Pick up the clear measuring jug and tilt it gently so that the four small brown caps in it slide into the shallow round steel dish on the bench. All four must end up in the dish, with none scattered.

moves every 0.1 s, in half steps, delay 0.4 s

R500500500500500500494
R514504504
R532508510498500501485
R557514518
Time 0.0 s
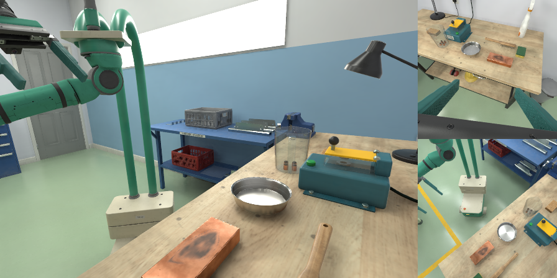C514 R415497371566573482464510407128e312520409

R579520526498498501488
R594522531498498501500
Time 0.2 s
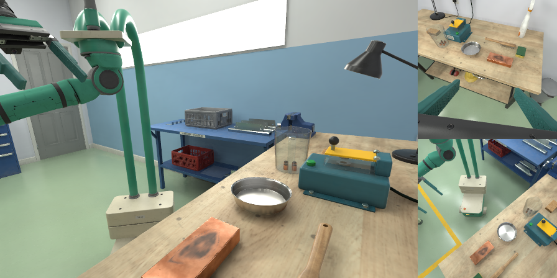C514 R416497371566573482464511407122e312520409

R599520535497498503487
R599520537e559482449
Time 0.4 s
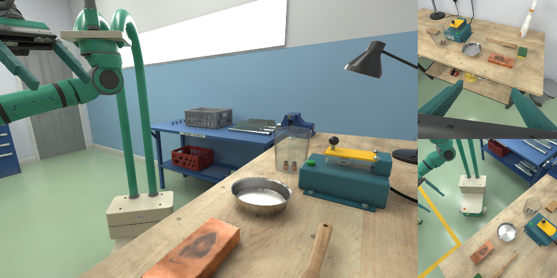C514 R422499373566573482464510407111e314520406

R599520537498498501487e566482448
R600518536498498501500e571478448
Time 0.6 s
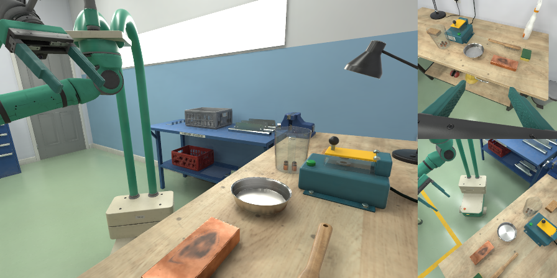C514 R432501377565573482464509407099e319518402

R599518537497498503487e577474449
R598518536
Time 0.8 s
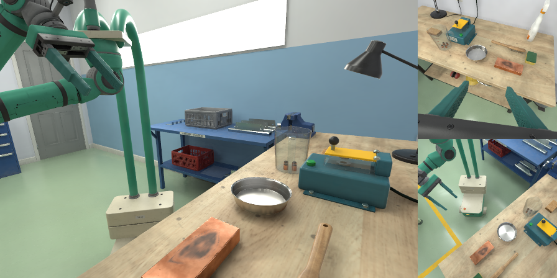C514 R443503381565574481465507407086e325516396

R599518537498498501488
R600520536498498501500
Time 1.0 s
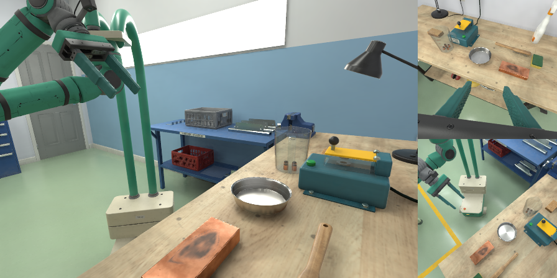C514 R454506385564575481465506406073e333513390

R599520535497498500489
R598522533497498500500
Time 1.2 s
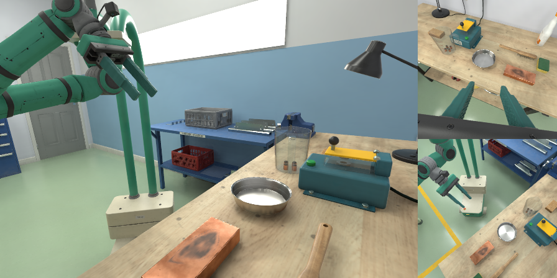C514 R464508389563575481466505406060e342510385

R599524532498498501500
R599526532498498501500e607494481
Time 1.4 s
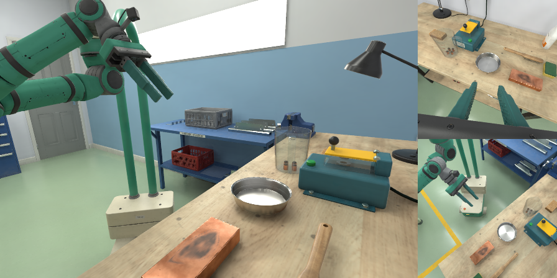C514 R475510393563576481466504406048e352507380

R598530530e606500487
R597532526497500500500e601500494
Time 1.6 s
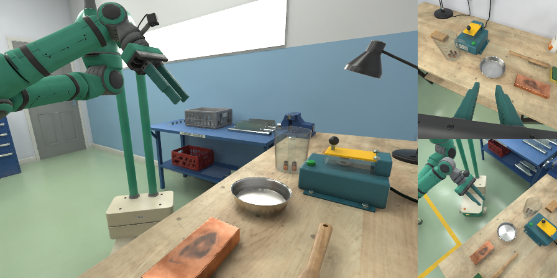C514 R486512397563576481467503406037e363504377

R599532525497500500500e598502499
R597536523498498501500e598506505
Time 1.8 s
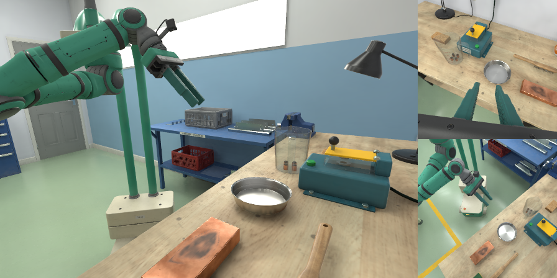C514 R497515400562576481468503405037e375503375

R598538520
R595540520
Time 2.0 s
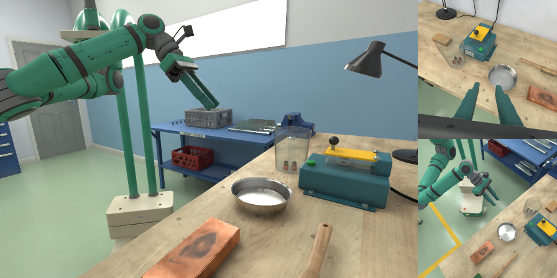C514 R508519404562576480468502405037e386503374

R591540518497500500500
R576534513
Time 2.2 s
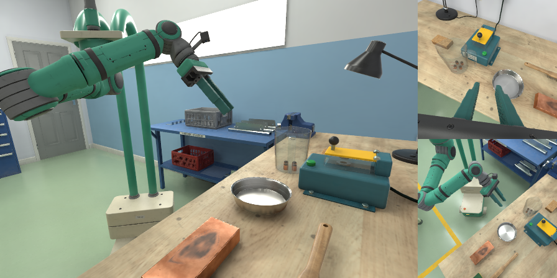C514 R518523406561577480468501405037e397503374

R556526508
R531516503
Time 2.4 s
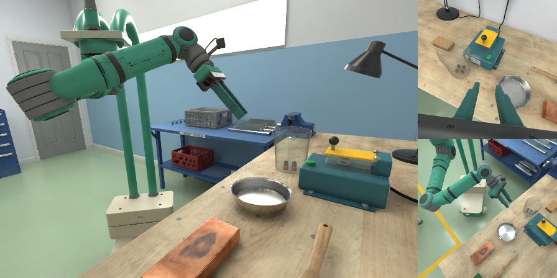C514 R529527409561577480468501405037e407504376

R511506501
hold
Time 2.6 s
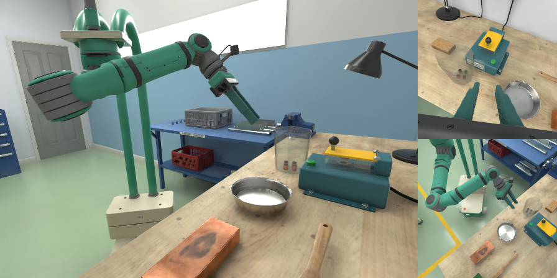C514 R538531411560577480468500405037e415505378

hold
R501500502
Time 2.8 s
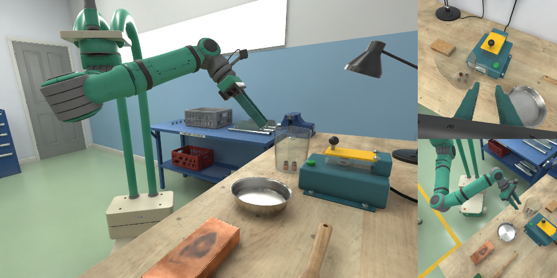C514 R542533411561577480469500405037e419506378

hold
R505502503
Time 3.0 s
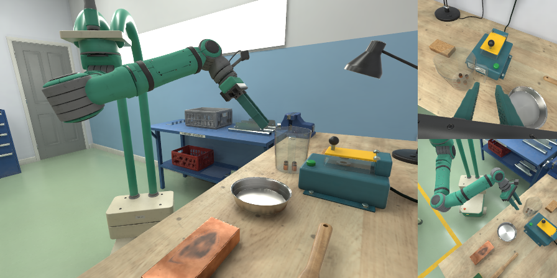C514 R542533411561577479468500405037e418506379

R516514497500502500500
R528532487500504500500
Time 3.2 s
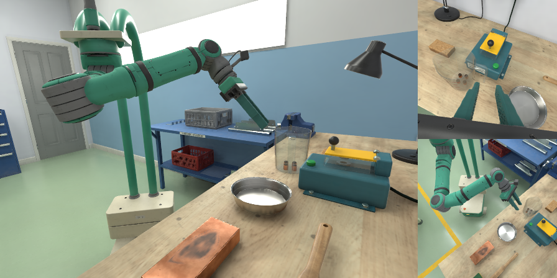C514 R542533410561577479468500405037e418506379

R543552483500504500500
R556564480500504500503
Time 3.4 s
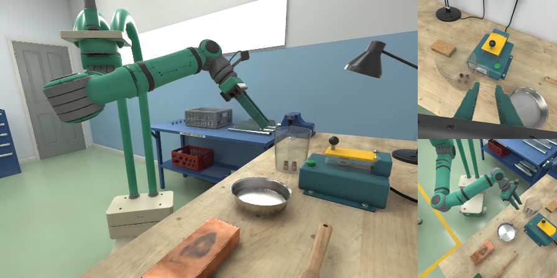C514 R542533412561576480469500405037e419506379

R560572479
R557572478502500499494
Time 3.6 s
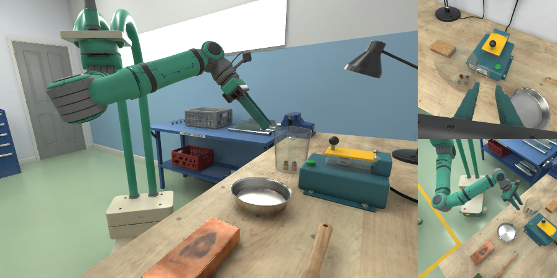C514 R545537411561577479467500405037e421508380

R548560483
R538546486499500498500
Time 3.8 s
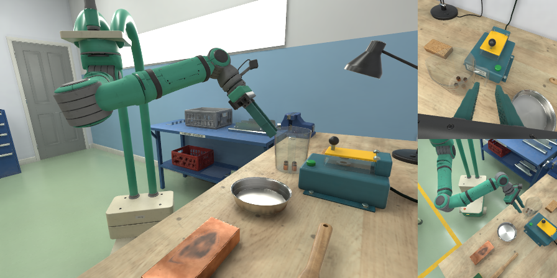C514 R551544408560577478466500406040e424511382

R526532491
R515520496
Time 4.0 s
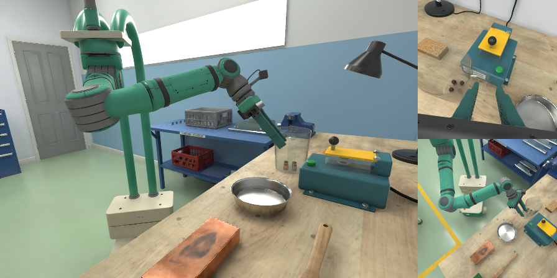C514 R558552406560577478466500406034e428515384

R506508498
hold
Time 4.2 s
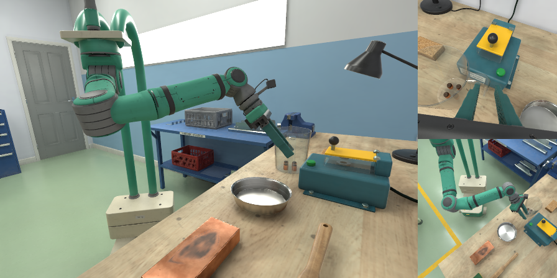C514 R562557405560577478466500406034e430517385

hold
R500498500500500500466
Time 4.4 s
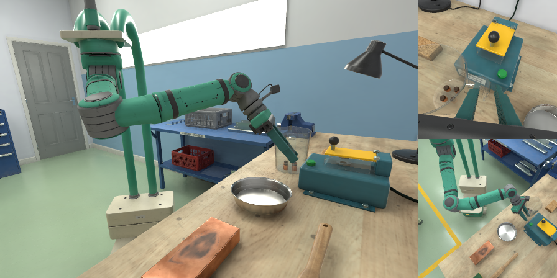C514 R564560404560577478466500406034e431519386

hold
hold
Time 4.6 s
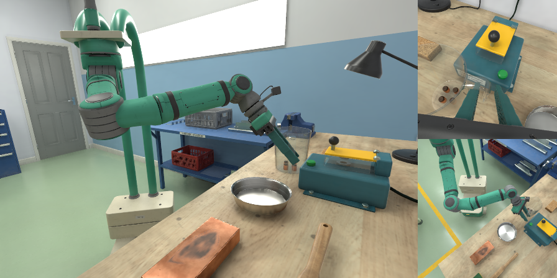C514 R564560404560577478466500406034e431519386

hold
hold
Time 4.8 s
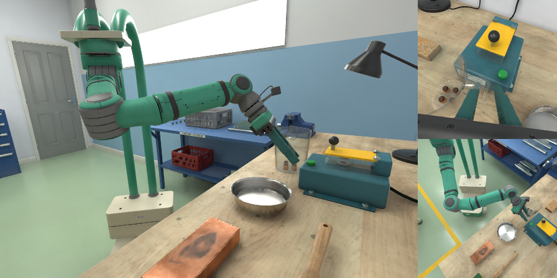C514 R564560404560577478466500406034e431519386

hold
R499488498
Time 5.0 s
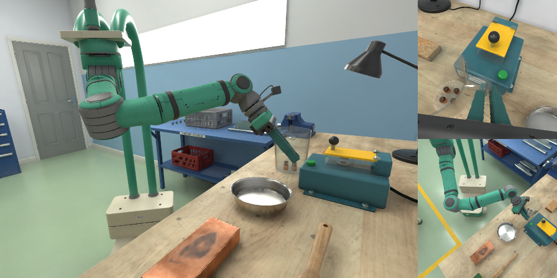C514 R564559404561577479466501406009e431519386

R496472501
R491452508
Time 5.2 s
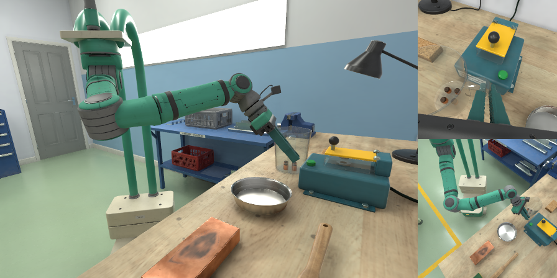C514 R564559404561577479466502406009e431519386

R486442509
R486448509
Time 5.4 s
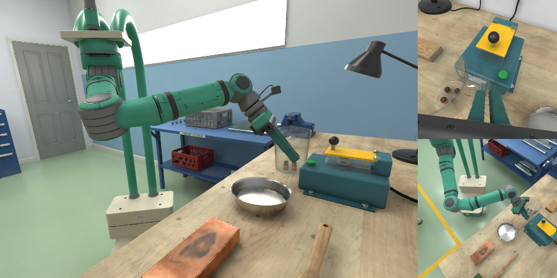C514 R564559404560577479466501406009e431519386

R489464509
R494482505
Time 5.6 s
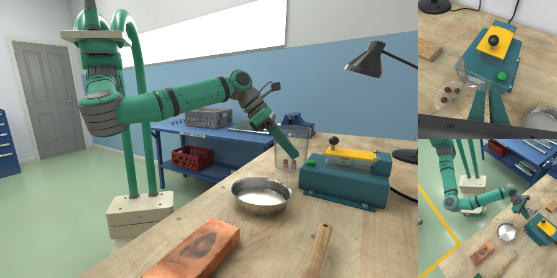C514 R563554405560577477466499406009e432515385

hold
R500498500
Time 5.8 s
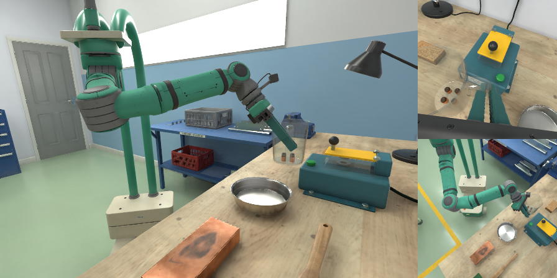C514 R562548406560577478466499406009e431512385

R500498500503500497500
hold
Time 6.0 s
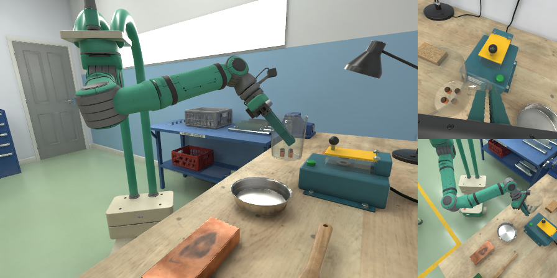C514 R561546406560577477466499406009e431511384

hold
R487498485
R475498466
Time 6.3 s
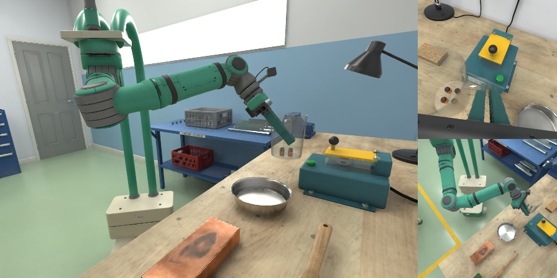C514 R561546406560577478466499406009e431512384

R458498444
R447498430
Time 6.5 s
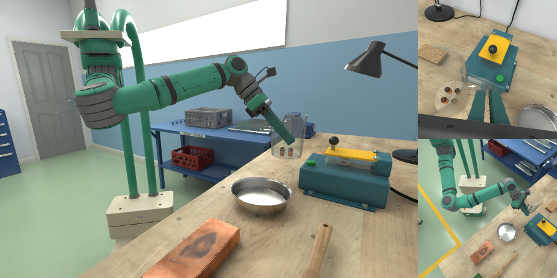C514 R561546406561576478466500406009e431512384

R439498421
R439498418501500502500
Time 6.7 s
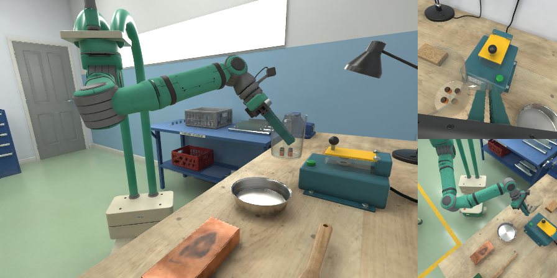C514 R559546404561576478466500406009e427512383

R437490418495500507500
R437480418492500512500
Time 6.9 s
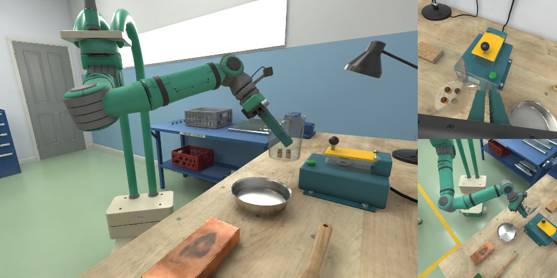C514 R554546397561576478466500406009e420513380

R435474419486502517500
R435470419482502523500
